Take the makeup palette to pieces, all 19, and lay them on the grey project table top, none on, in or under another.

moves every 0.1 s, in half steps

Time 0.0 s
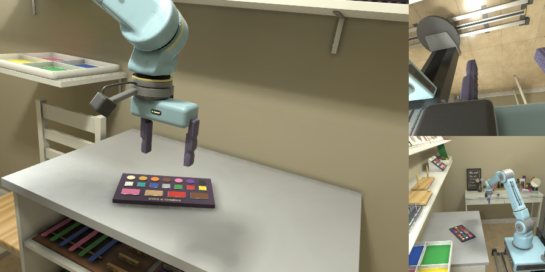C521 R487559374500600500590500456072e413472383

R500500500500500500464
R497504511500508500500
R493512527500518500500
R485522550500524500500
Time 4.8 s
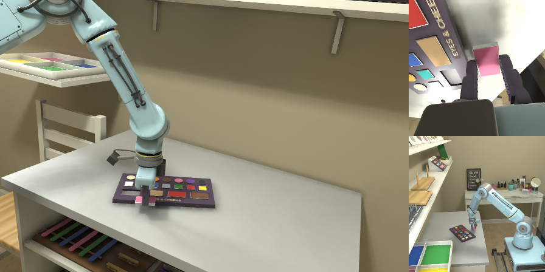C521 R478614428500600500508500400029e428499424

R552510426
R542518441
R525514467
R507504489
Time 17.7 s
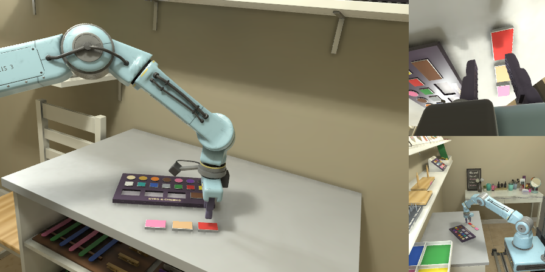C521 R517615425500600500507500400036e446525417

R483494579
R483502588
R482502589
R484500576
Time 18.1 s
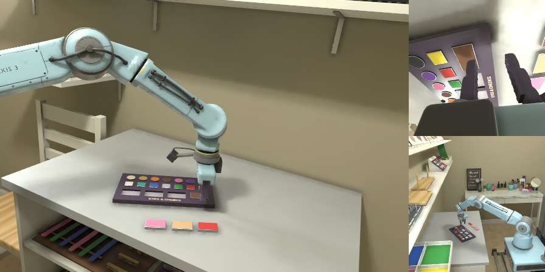C521 R513615444500600499508499400036e443527426

R486500561
R494502533
hold
hold
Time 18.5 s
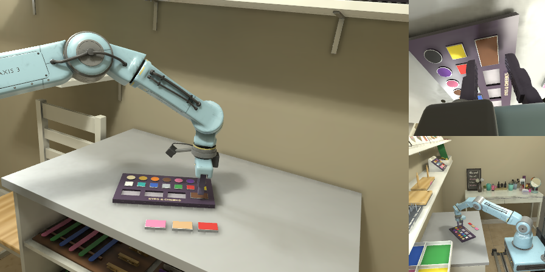C521 R512615450500600499507499400036e441529430

hold
R498514501
R498528501
R500528500
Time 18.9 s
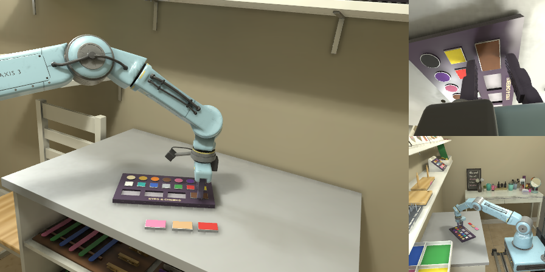C521 R512619450500600500508500400036e441531430

R502516499
R501506497
hold
hold
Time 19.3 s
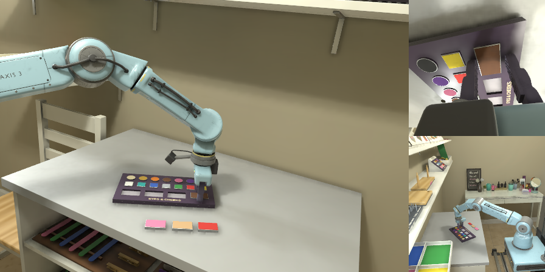C521 R512620450500600500508500400036e442532430

R499500498500500500464
hold
hold
hold
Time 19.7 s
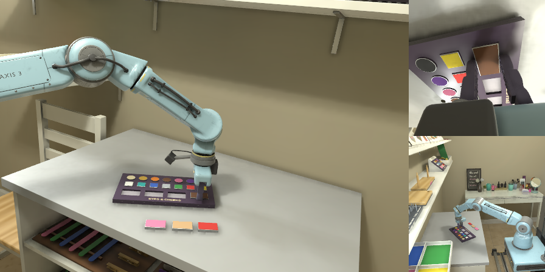C521 R512620450500600500507500400029e442532430

hold
R501500502
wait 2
R501486502
R502474496
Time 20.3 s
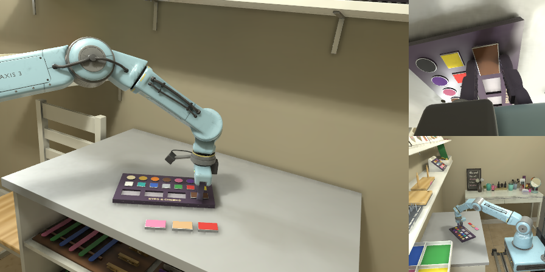C521 R512620450500600499507499400029e442532430

R517472477
R535480452
R552490433
R559496422
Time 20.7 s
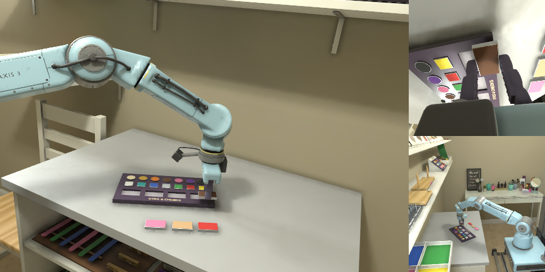C521 R519614441500600500508500400029e445532424

R563500418
R562502419
R555510427
R542518441
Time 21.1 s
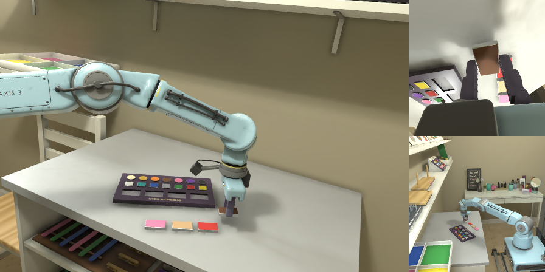C521 R532615424500600500508500400029e454544410

R522514467
R507504489
hold
R500502500
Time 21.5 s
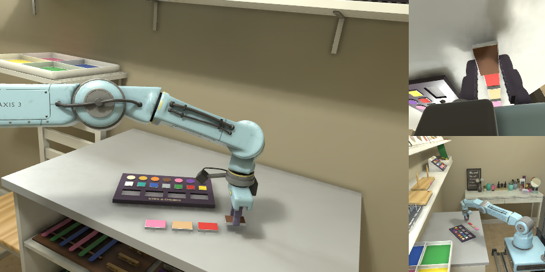C521 R534617419500600500508500400029e456550406

hold
hold
R500516500
R501530502
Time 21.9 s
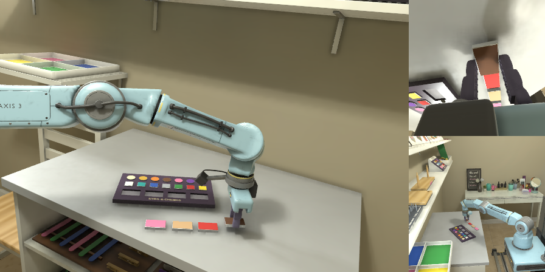C521 R534618419500600500508500400029e456551406

R500530500
R500516500500500500514
R502506499500500500507
R502502499
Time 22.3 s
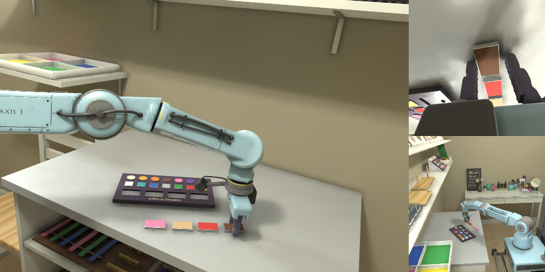C521 R535622419499600500508500400036e456555406

hold
hold
hold
hold
R500482500
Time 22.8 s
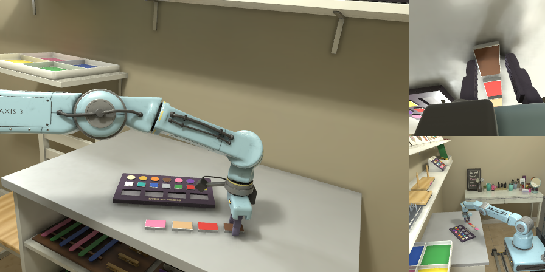C521 R535622419500600500508500400036e456554406

R499466505500498500497
R490462519501484497507
R481470539500470500500
R469480562500464500500
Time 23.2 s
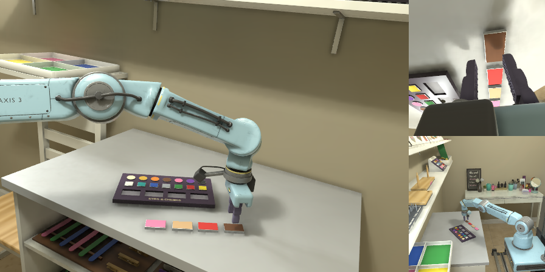C521 R533616422500600500516500401033e454546409

R461496577500464500500
R455500590500462500500
R453500596500462500500
R452500597500464500500
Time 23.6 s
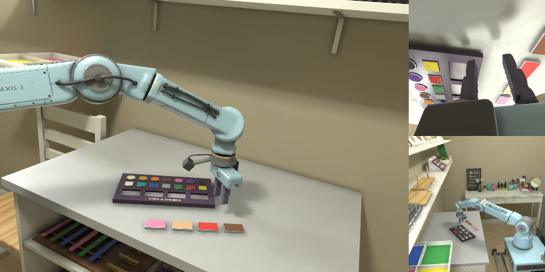C521 R524615442500600500546500411033e449539420

R451500599500464500500
R454500593500464500500
R460500583500464500500
R469500566500464500500
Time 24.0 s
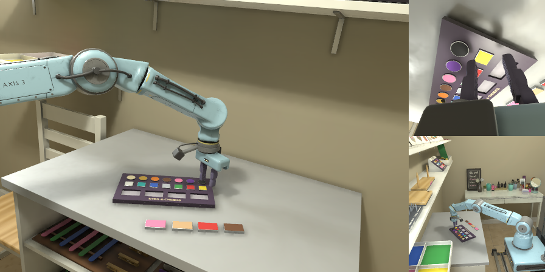C521 R514615462500600500568500427033e443537431

R477500548500466500500
R488500523500480500500
R495500507500494500500
hold
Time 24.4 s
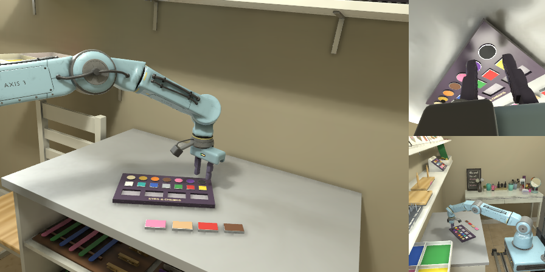C521 R510615469500600500579500439033e441538434

hold
R503516501
R503530501
R501528502
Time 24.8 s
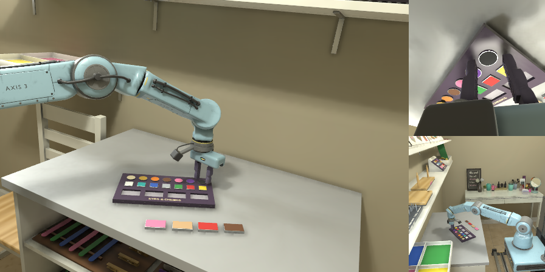C521 R511618469500600500579500439033e442541434

R500516500
R502506499
R503502498
R503500498500500500467
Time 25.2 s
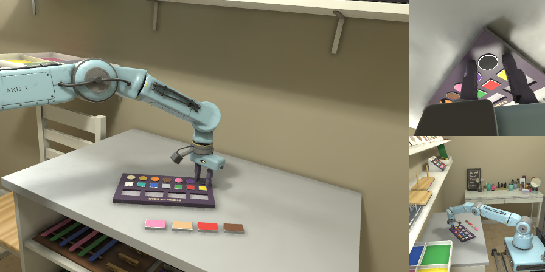C521 R511620469500600500579500439033e442543434

hold
hold
hold
hold
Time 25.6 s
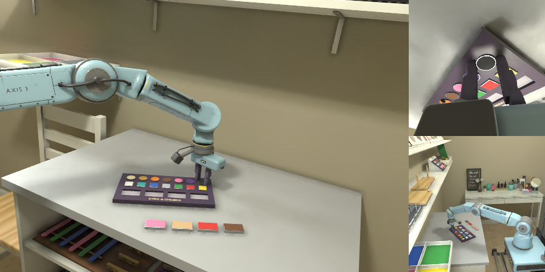C521 R511620469500600500579500439024e442543433

hold
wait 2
R498488501
R498474504
R488470519
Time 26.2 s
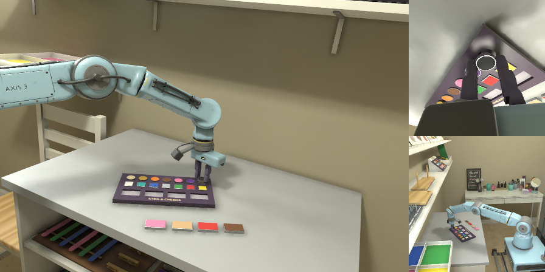C521 R511616469500600500579500439024e442541434

R478476533
R466488549
R462496554
R464510550
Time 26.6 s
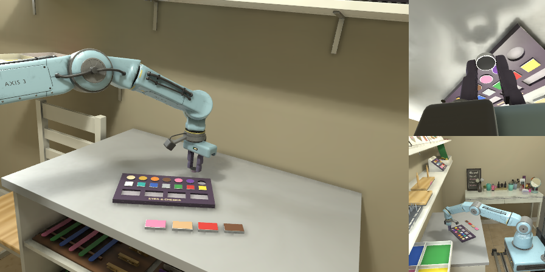C521 R503615480500600500579500439024e438538439

R473516541
R485514522
hold
hold
hold
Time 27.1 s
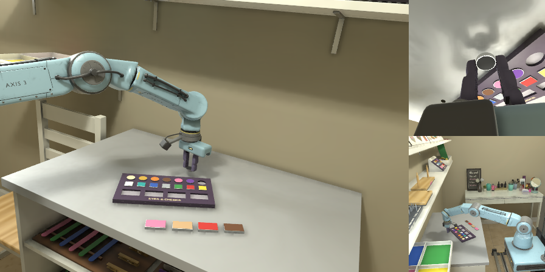C521 R501617484500600500579500439024e436540442

R500516500
R500530500
R501528502
R501516502500500500514
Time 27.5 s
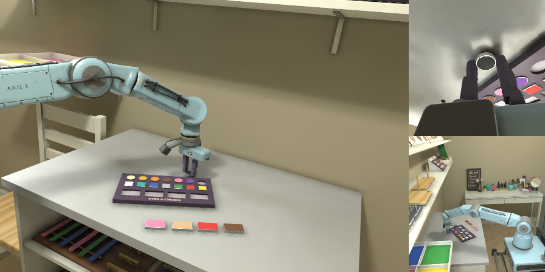C521 R501621484500600500579500439024e436544442

R500508500500500500508
hold
hold
hold
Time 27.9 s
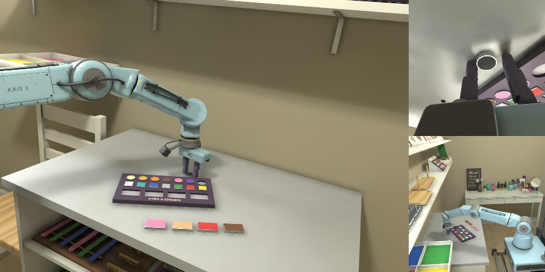C521 R501622484500600500579500439032e436544442

hold
R498482501
R499466498
R499462482
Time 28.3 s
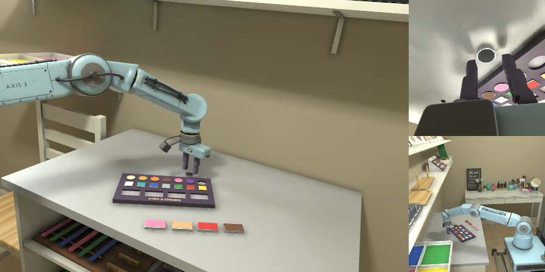C521 R500618484500600500579500439032e436542442

R502470464e492448491
R503482450
R505494444
R504500447
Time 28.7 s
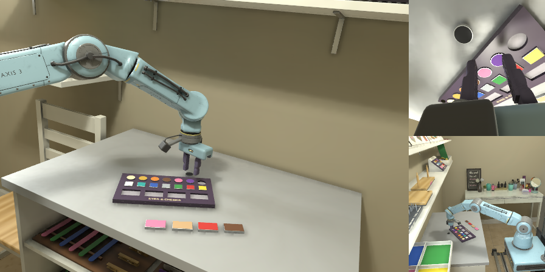C521 R501615473500600500579500439032e435531439

R503500457
R500500477
hold
hold
hold
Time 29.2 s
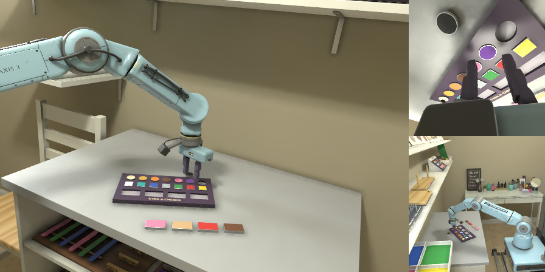C521 R501615469500600500579500439032e436527436

R500516500
R500530500
R500530500
R502516499
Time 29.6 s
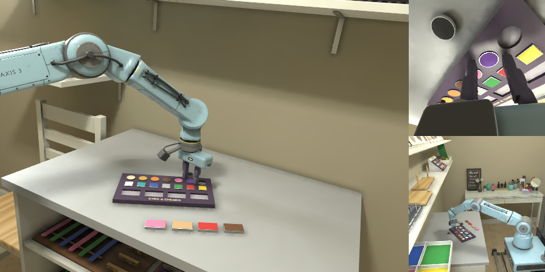C521 R501619468500600500579500439032e437530437

R503506498
hold
hold
R502500499500500500468
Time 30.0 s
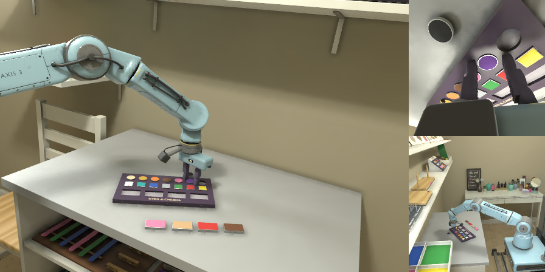C521 R502620468500600500579500439032e437531436

hold
hold
hold
hold
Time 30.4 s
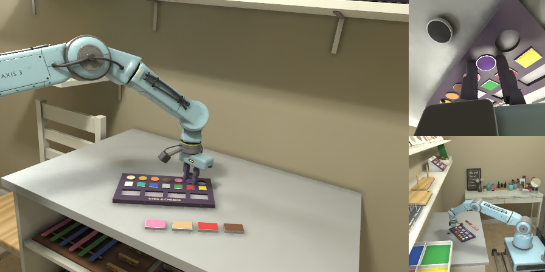C521 R502620468500600500579500439025e437531436

hold
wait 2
R497488499
R497476502
R485470518
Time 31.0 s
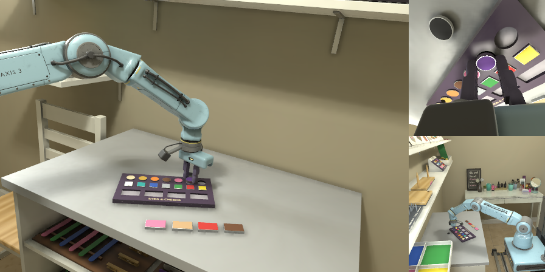C521 R502618468500600500579500439024e437529436

R473476534
R461486548
R455496554
R458510552
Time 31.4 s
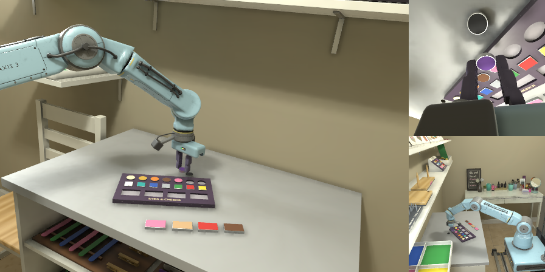C521 R494614477500600500579500439024e431526441

R467518542
R482512522
R495504507
R500500500
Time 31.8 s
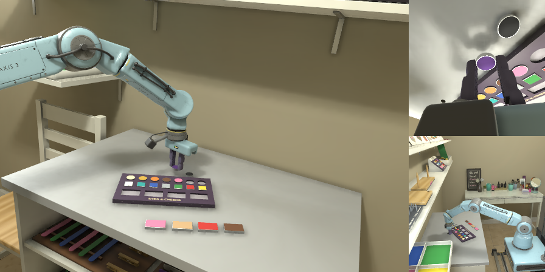C521 R490617483500600500579500439024e429527445

hold
R500502500
R500516500
R500530500
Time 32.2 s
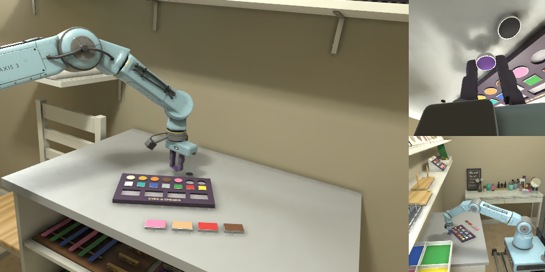C521 R490618483500600500579500439024e429528445

R500528500
R500516500500500500515
R500506500500500500508
hold
